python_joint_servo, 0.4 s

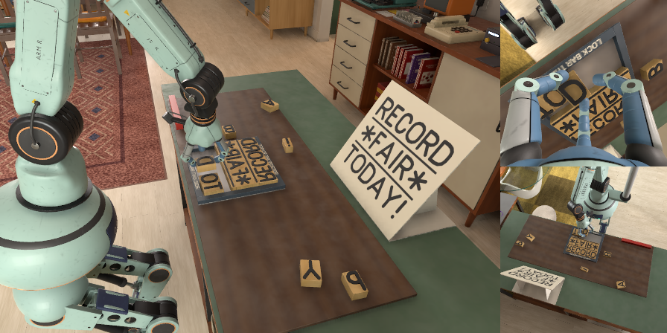R joints 13 1 133 32 44 -68, 301 11 871, 0 34 -94, 87 47 17, 47, tips 0 -35 147, 21 12 145, -30 19 147. Torso joints 165. Base. Camera 192 -799 1435, 23 77 -60, 96 -28 0
arm.servo_j([0.231, 0.024, 2.318, 0.561, 0.772, -1.188])
arm.gripper.move(0.047)
arm.move_thumb(0.000, -0.035, 0.147)
arm.move_index(0.021, 0.012, 0.145)
arm.move_middle(-0.030, 0.019, 0.147)
torso.move(0.165)
base.move(0.000, 0.000, 0.000)

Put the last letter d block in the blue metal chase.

arm.servo_j([0.216, 0.079, 2.336, 0.594, 0.688, -1.211])
arm.gripper.move(0.031)
arm.move_thumb(0.000, -0.031, 0.146)
arm.move_middle(-0.026, 0.014, 0.146)
